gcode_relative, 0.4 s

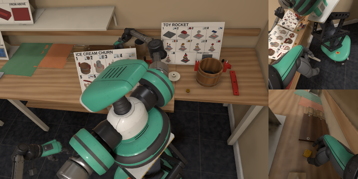R 633 -458 60, -11 22 -97, 98 21 -6, 29, tips 15 17 125, 15 77 125, 6 43 74, -10 41 66, -21 40 59. L 275 316 121, 0 0 -100, 26 97 0, 29, tips 15 -16 124, 15 -77 125, 6 -43 74, -10 -40 66, -22 -39 59. Base. Camera -311 215 1076, 48 -38 -79, -73 -67 -12

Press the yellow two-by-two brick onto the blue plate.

T1 G91 G1 X-2.6 Y2.7 Z-19.5
T2 G91 G1 X0.0 Y0.0 Z0.0 A0.0 B0.0 C0.0 S29.6
